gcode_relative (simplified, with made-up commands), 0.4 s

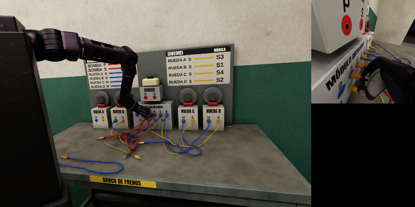R 299 -600 92, 41 -36 -84, -67 -74 0, 0, tips 14 29 91, 16 46 92, 5 38 52, -9 36 47, -18 35 43. Base. Camera -688 -199 423, 88 -41 -22, -44 -90 -7

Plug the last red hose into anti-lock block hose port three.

G91 G1 X1.8 Y-0.7 Z-0.7
